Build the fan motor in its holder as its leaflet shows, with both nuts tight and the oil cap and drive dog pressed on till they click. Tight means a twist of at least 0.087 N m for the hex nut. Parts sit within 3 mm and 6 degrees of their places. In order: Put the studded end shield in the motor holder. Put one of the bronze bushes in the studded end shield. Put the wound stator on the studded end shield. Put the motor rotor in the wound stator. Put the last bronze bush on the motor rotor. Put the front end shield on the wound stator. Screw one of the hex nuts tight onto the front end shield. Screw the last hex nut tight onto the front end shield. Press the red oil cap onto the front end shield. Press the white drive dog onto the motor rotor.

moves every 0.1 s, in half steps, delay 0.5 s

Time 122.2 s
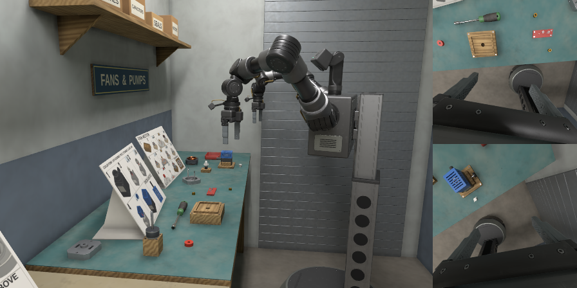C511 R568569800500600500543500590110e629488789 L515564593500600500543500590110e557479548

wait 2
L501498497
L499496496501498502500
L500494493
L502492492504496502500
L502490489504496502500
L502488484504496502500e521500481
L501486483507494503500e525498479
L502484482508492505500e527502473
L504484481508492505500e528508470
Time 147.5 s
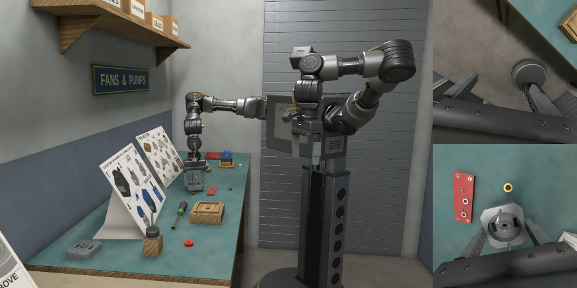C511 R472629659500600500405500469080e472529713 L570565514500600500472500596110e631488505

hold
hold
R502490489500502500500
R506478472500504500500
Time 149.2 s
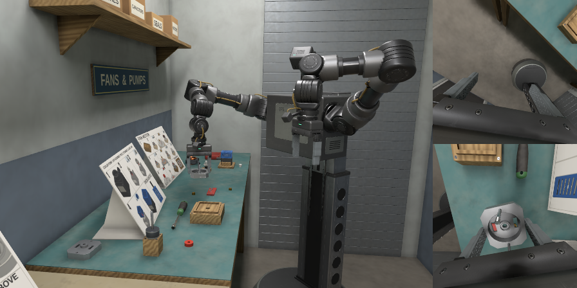C511 R481605617500600501400500492080e477514670 L571565514500600500472500596110e631488505

R517532405498514501500
R512540430498510501500
R508542454500508500500
R501538480
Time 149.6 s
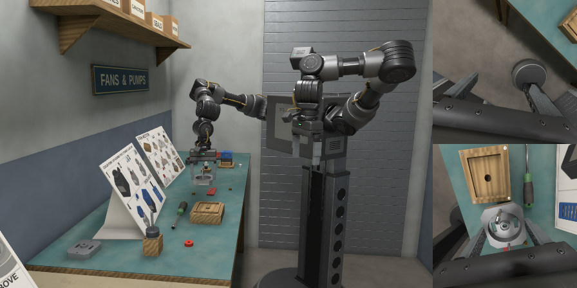C511 R488606588500600500400500506080e487516645 L571565514500600500472500596110e631488505

R498530494
R498520501
R498512501
R501506502
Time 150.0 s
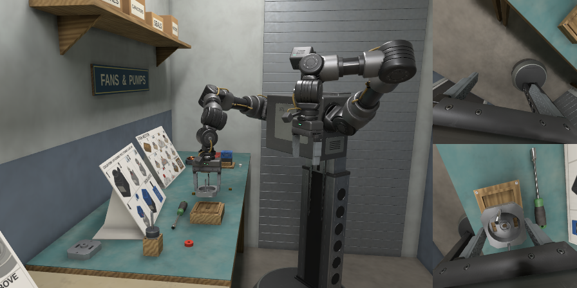C511 R491613573500600500401500514080e498524630 L571565514500600500472500596110e631488505

hold
hold
hold
hold
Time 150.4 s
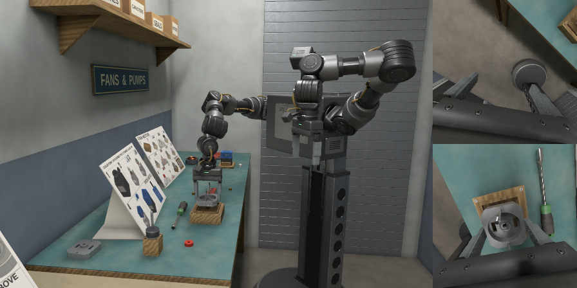C511 R491619571500600500401500515080e498528629 L571565514500600500472500596110e631488505

hold
R500502500505500504500
R497504499507498507500
R499508498507498507500
R499510498506500506500
R503508498
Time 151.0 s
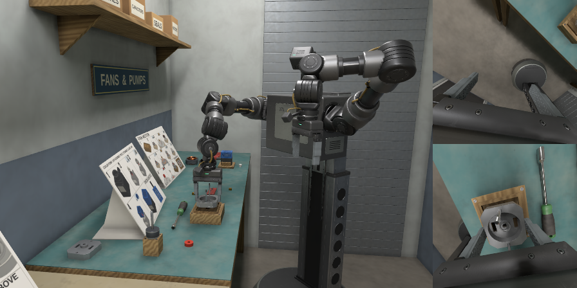C511 R491620571500600500401500515080e498529629 L571565514500600500472500596110e631488505

R503504498
R503502498497500499500
R502502496496500498500
R502500499495500496500
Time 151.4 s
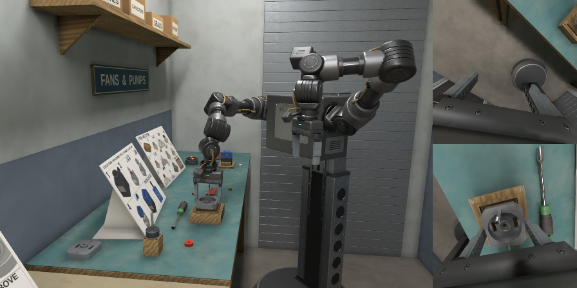C511 R491622571496600506401495514080e502530624 L571565514500600500472500596110e631488505

R500500500494500494500
R501502502494500494500
R501502502495500496500
R499502503
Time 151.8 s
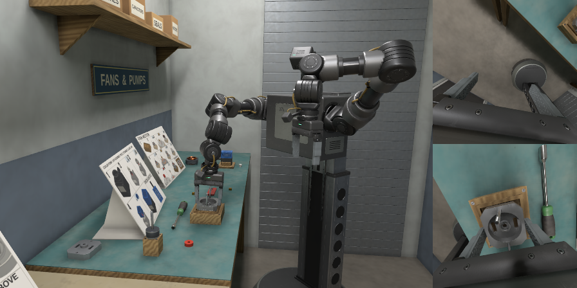C511 R491623570496600505401495514080e503531624 L571565514500600500472500596110e631488505

R499502503
hold
hold
hold
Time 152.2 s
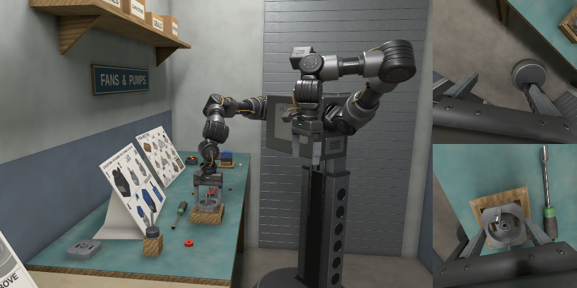C511 R491623570500600500401500514080e499531627 L571565514500600500472500596110e631488505

hold
hold
R499498503
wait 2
R499502503500500500500
R499504503
hold
R499500503
hold
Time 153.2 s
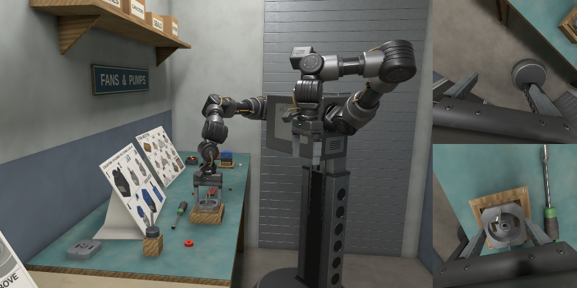C511 R491624570500600500401500514080e499531628 L571565514500600500472500596110e631488505

hold
R499500503500500500514
hold
hold
hold
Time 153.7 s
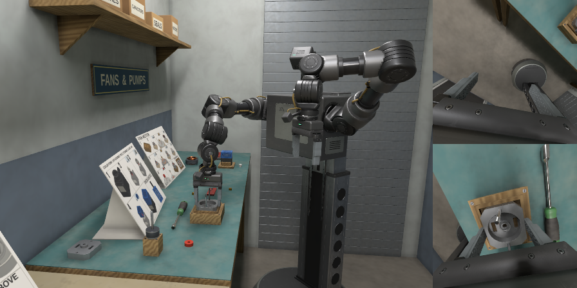C511 R491624571500600500401500514080e498532628 L571565514500600500472500596110e631488505

hold
hold
hold
hold
R500488500
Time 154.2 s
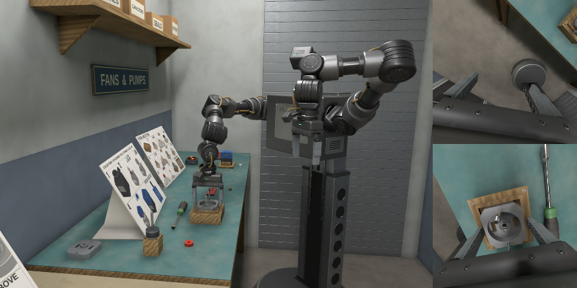C511 R491624571500600500401500514094e498532628 L571565514500600500472500596110e631488505

R500472500
R500448500
R499430503
R494416513e494436520
R488412529e487430535
R475418552e472434556
